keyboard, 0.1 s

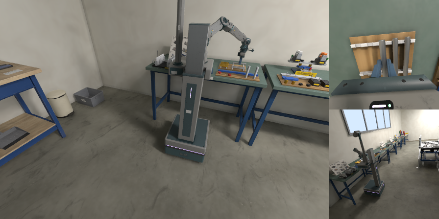R 842 508 1662, 0 100 0, -39 0 -92, 15. Base. Camera 569, 0 57 82, 100 0 0

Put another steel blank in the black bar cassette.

> a3 r24 x15
